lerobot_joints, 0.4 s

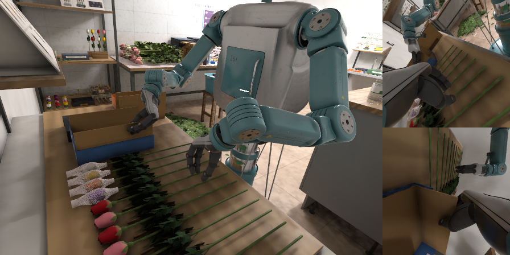R joints 37 14 -43 90 39 -45 -77, 577 -5 901, 80 6 -60, -12 99 -6, 0, tips 15 38 124, 20 52 126, 3 50 125. L joints 32 32 -16 87 71 -88 -76, 479 249 868, 14 1 -99, 0 100 1, 22, tips 15 -29 124, 21 -65 126, 4 -66 125. Torso joints 338. Base. Camera 767 604 1219, -51 -74 -43, -84 54 7
{"right_j1.pos": 37.4, "right_j2.pos": 14.1, "right_j3.pos": -43.1, "right_j4.pos": 89.6, "right_j5.pos": 38.6, "right_j6.pos": -44.8, "right_j7.pos": -76.7, "right_grip.pos": 0, "right_thumb_x.pos": 15.0, "right_thumb_y.pos": 37.9, "right_thumb_z.pos": 124.1, "right_index_x.pos": 20.2, "right_index_y.pos": 51.5, "right_index_z.pos": 125.7, "right_middle_x.pos": 2.9, "right_middle_y.pos": 49.9, "right_middle_z.pos": 124.9, "left_j1.pos": 31.7, "left_j2.pos": 32.3, "left_j3.pos": -16.1, "left_j4.pos": 87.3, "left_j5.pos": 71.0, "left_j6.pos": -88.2, "left_j7.pos": -76.2, "left_grip.pos": 23, "left_thumb_x.pos": 14.9, "left_thumb_y.pos": -28.5, "left_thumb_z.pos": 124.2, "left_index_x.pos": 21.0, "left_index_y.pos": -64.9, "left_index_z.pos": 125.6, "left_middle_x.pos": 4.3, "left_middle_y.pos": -65.6, "left_middle_z.pos": 125.2, "t1.pos": 338.3, "forward.pos": 0.0, "left.pos": 0.0, "turn_left.pos": 0.0}

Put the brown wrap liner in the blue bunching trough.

{"right_j1.pos": 37.6, "right_j2.pos": 14.0, "right_j3.pos": -43.1, "right_j4.pos": 89.4, "right_j5.pos": 38.6, "right_j6.pos": -45.0, "right_j7.pos": -76.7, "right_grip.pos": 4, "right_thumb_x.pos": 15.3, "right_thumb_y.pos": 34.4, "right_thumb_z.pos": 123.3, "right_index_x.pos": 20.5, "right_index_y.pos": 54.3, "right_index_z.pos": 124.9, "right_middle_x.pos": 2.3, "right_middle_y.pos": 54.0, "right_middle_z.pos": 123.9, "left_j1.pos": 31.7, "left_j2.pos": 32.3, "left_j3.pos": -16.1, "left_j4.pos": 87.3, "left_j5.pos": 71.0, "left_j6.pos": -88.2, "left_j7.pos": -76.2, "left_grip.pos": 22, "left_thumb_x.pos": 14.7, "left_thumb_y.pos": -28.2, "left_thumb_z.pos": 124.6, "left_index_x.pos": 21.0, "left_index_y.pos": -64.8, "left_index_z.pos": 125.4, "left_middle_x.pos": 4.3, "left_middle_y.pos": -64.9, "left_middle_z.pos": 125.5, "t1.pos": 338.3, "forward.pos": 0.0, "left.pos": 0.0, "turn_left.pos": 0.0}
